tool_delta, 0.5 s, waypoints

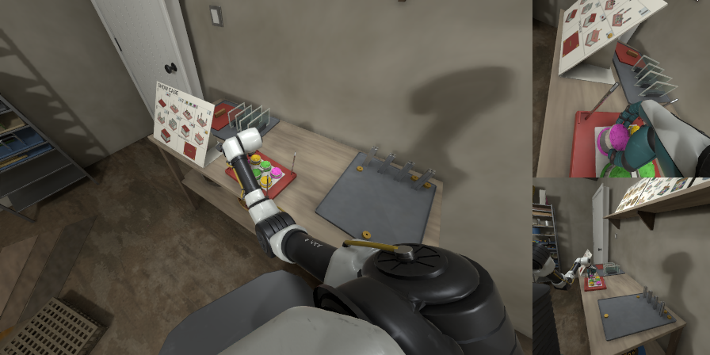R -90 563 578, -1 100 0, -25 0 97, 42, tips 15 18 124, 24 74 125, 6 75 125, -10 41 59, -21 41 53. Base. Camera 637, 1 76 65, 100 -1 0

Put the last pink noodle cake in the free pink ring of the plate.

R500498519500500500486t500507499i500498500m500496499r500500501l500500501 B500500500
